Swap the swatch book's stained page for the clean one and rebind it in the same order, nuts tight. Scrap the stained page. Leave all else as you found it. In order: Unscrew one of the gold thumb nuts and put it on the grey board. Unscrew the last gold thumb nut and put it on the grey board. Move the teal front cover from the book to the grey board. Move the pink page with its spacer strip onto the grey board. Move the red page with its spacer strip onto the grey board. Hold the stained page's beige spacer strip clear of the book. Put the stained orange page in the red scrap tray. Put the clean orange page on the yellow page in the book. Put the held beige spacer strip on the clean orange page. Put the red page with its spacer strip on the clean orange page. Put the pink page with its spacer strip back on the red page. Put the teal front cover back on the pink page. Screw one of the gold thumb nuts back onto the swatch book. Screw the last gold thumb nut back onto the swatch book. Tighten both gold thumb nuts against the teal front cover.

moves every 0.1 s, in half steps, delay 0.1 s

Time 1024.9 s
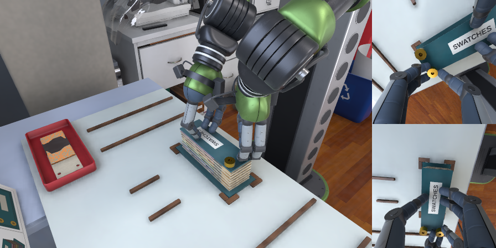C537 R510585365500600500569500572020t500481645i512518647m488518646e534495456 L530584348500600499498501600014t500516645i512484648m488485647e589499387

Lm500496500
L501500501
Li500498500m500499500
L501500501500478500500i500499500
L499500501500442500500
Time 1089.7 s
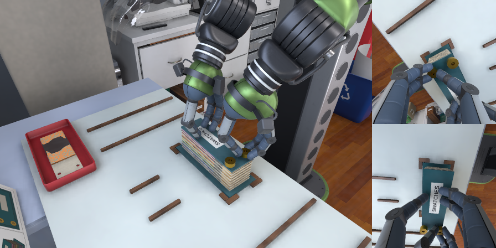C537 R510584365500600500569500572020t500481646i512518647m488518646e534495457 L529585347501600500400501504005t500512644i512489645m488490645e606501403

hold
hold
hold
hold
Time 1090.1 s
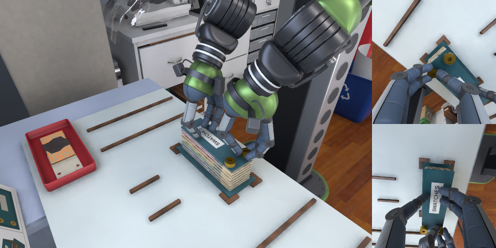C537 R510584365500600500569500572020t500481646i512518647m488518646e534495457 L529585347501600500403501524005t500512644i512489646m488490645e604501401

L503498503500524500500
L503498503500550500500
L501498504500566500500
L500498503500566500500
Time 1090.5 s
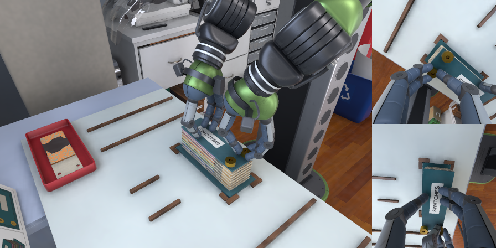C537 R510584365500600500569500572020t500481646i512518647m488518646e534495457 L530585348501600499409501540005t500512644i512489646m488491645e603501400

L500498503503546500500
L501498501503524500500
hold
hold
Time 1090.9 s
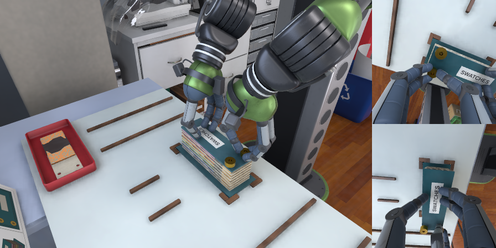C537 R510584365500600500569500572020t500481646i512518647m488518646e534495457 L529585348501600500422501563005t500512644i512489646m488491645e599501396

hold
L501498501499524499500
L501498501497548500500
L503498503500566500500
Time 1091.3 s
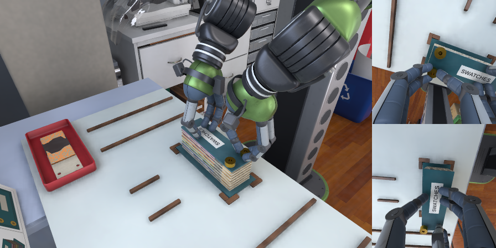C537 R510584365500600500569500572020t500481646i512518647m488518646e534495457 L529585348501600500427501568005t500512644i512489646m488491645e599501396

L503498503500566500500
L501498501500548500500
hold
hold
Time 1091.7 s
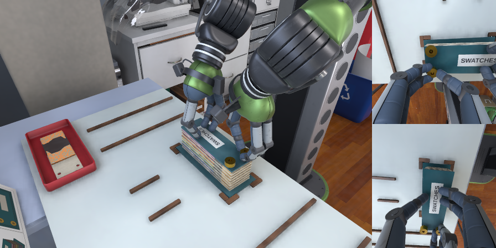C537 R510584365500600500569500572020t500481646i512518647m488518646e534495457 L530585348501600499455501589003t500511644i512489645m488492645e595500392

Lt500496499i500503499
hold
L500498500500504500500
L500498500500524500500t500495498m500501500
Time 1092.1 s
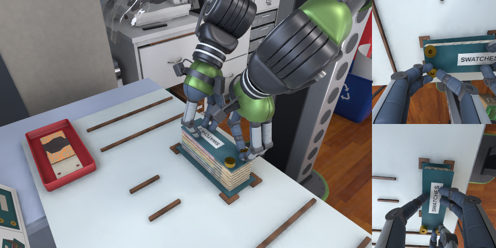C537 R510584365500600500569500572020t500481646i512518647m488518646e534495457 L530585348501600499456501590003t500511644i512490645m488492645e594500391

L501498501500546500500i500503499
L501498501500564500500
L501498501500566500500
L501498501500548500500
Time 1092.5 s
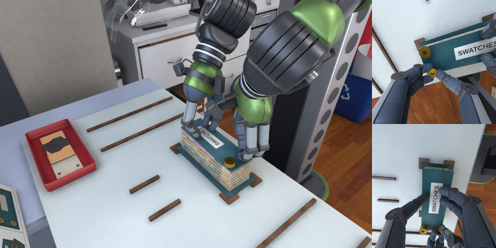C537 R510584365500600500569500572020t500481646i512518647m488518646e534495457 L530585348500600499483501598002t500511644i512490645m488493645e592500389

hold
hold
hold
hold
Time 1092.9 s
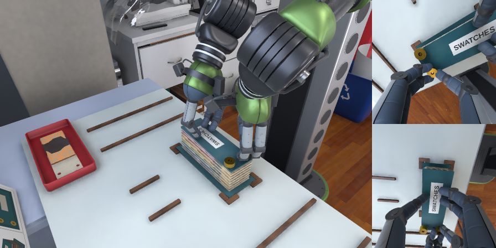C537 R510584365500600500569500572020t500481646i512518647m488518646e534495457 L530585348500600499498501600002t500510644i512489646m488493645e589499387

L499494501t500498499i500503499
L500492503500494500500t500501500i500501500
L500492503500462500500t500502500i500499500m500498500
L501494504500424500500t500503500i500497500m500496500
L500496506500398500500t500507500i500493500m500491500
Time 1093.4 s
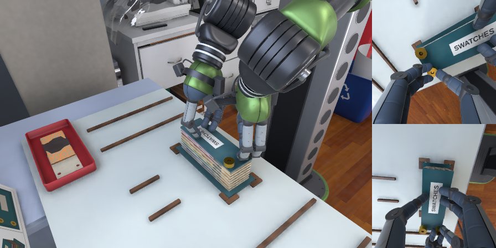C537 R510584365500600500569500572020t500481646i512518647m488518646e534495457 L530585348500600499491501600005t500512644i512488646m488492645e590499388

L500496506500390500500t500509501i500491500m500490500
L501498507500388500500t500506501i500492500m500492501
L501498507499386501500i500497500
L501498507499386501500i500500501
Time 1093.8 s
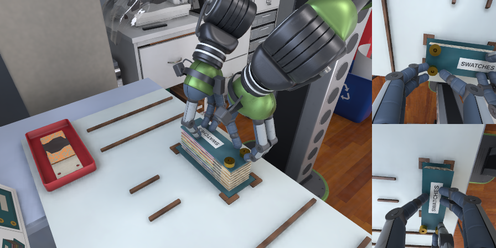C537 R510584365500600500569500572020t500481646i512518647m488518646e534495457 L530584348502600500433501574022t500520645i512480646m488482646e598501395

L500498506499388501500
L501500504499388501500
L501502501499394501500i500501500
L500504503499426501500
